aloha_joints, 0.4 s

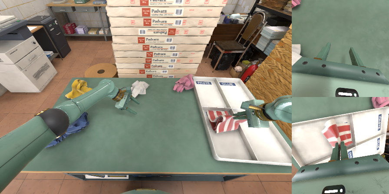R joints 33 82 -54 105 84 -50 -48, 438 -448 968, 43 11 -89, 90 -7 43, 4. L joints 58 14 -64 41 122 -76 -80, 548 59 893, -5 -68 -73, -95 26 -17, 60. Torso joints 432. Base. Head 0 48. Camera 116 0 1468, 67 0 -74, 0 -100 0
[1.007, 0.237, -1.123, 0.712, 2.127, -1.329, -1.398, 0.55, 0.581, 1.427, -0.939, 1.827, 1.462, -0.879, -0.842, 0.04, 0.432, 0.000, 0.000, 0.000, 0.001, 0.836]

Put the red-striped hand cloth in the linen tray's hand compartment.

[1.007, 0.237, -1.123, 0.712, 2.126, -1.329, -1.398, 0.55, 0.441, 1.504, -1.000, 1.915, 1.136, -0.601, -0.695, 0.03, 0.432, 0.000, 0.000, 0.000, 0.000, 0.836]
